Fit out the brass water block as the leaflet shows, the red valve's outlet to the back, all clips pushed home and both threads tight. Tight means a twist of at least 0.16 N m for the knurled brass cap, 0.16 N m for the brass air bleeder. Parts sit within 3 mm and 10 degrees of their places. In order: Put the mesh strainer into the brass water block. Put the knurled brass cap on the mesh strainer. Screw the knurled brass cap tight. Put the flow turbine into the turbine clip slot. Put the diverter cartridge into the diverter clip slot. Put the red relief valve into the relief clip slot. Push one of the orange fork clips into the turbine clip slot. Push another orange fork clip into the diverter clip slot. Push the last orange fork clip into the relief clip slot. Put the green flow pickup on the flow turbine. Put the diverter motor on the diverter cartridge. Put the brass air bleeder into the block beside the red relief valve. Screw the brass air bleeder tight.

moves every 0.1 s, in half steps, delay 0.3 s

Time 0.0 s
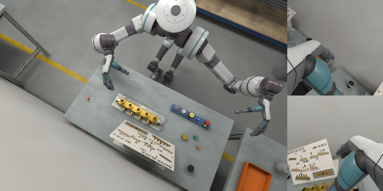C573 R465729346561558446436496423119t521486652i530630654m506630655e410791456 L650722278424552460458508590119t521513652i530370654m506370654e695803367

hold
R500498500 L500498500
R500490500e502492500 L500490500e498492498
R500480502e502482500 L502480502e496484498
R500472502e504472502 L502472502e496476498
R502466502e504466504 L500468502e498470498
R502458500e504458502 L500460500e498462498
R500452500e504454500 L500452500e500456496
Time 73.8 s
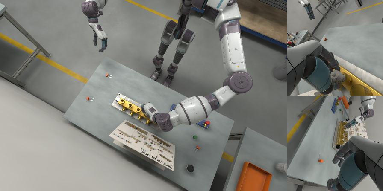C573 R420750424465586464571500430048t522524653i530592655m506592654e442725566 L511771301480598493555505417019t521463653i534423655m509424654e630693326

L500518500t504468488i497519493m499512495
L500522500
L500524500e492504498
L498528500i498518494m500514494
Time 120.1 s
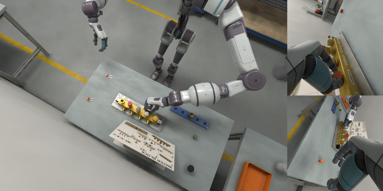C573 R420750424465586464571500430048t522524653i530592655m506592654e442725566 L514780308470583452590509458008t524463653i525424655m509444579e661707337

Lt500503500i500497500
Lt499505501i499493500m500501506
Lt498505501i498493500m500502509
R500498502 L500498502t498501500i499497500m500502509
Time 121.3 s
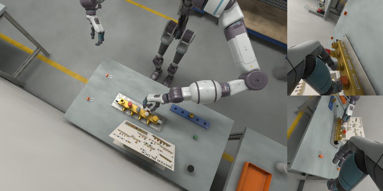C573 R414743435461586468564500424048t522524653i530592655m506592654e446725571 L513772312471583452592510462020t521471653i523413655m509446592e662706338

R454478584502522500500 L416488572506454496500e382572500
R455480586502522500500 L414494574506454496500e368568505
R458482582502522500500 L414494572506454498500e357562512
R460488574502520500500 L414498574508454498500e355556520
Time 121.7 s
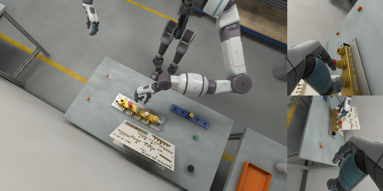C573 R405737454457586474551500414048t522524653i530592655m506592654e457732578 L498767324488587451599508489021t521471653i523413655m509446593e647717336

R469498556502516500500 L416502574508454498500e350550530
R480502537502510500500 L414498572506454498500e350540538
R491504520502506500500 L416498572508454500500e351534548
L416500572508454500500e355528556
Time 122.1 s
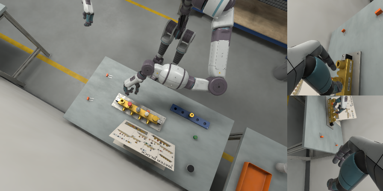C573 R396734471454587481538500408048t522524653i530592655m506592654e465736583 L481767340505590457597506523021t521471653i523413655m509446593e618730338

L416500572506454502500e359524563
L416500572506456502500e364518571
L418500574508456502500e372512577
L418500572506454504500e377504584
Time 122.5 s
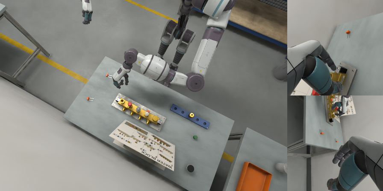C573 R394735474453587483535500406048t522524653i530592655m506592654e468737584 L464767355517593467584504555021t521471653i523413655m509446593e587738348

L420508572506454504500e384488578
L420516572506456506500e391462560
L424526566504460506500e401444549
L433542559504464506500e415446546
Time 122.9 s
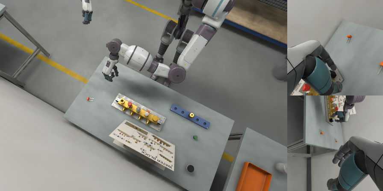C573 R394735474453587483535501406048t522524653i530592655m506592654e468737584 L447767370524595480560502580021t521471653i523413655m509446593e560740364

L450558545504470506500e436454535
L464568532502480506500e457462524
L481560517502490504500e475474511
L494544506502496502500e488482501
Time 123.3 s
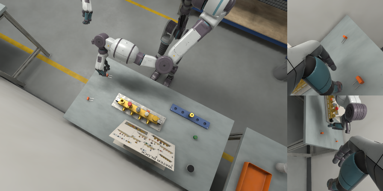C573 R394735474453587483535501406048t522524653i530592655m506592654e468737584 L432774384524597490535501594021t521471653i523413655m509446593e538731376

L500524502e498492496
L500506500
L500500500
hold
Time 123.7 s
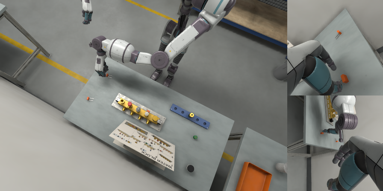C573 R394735474453587483535501406048t522524653i530592655m506592654e468737584 L428786387524597493527501596021t521471653i523413655m509446593e531725380

L500502500
L500512500498498502500
L502522500496496502500
L502532502494496502500
R498500500 L500536502492496502500
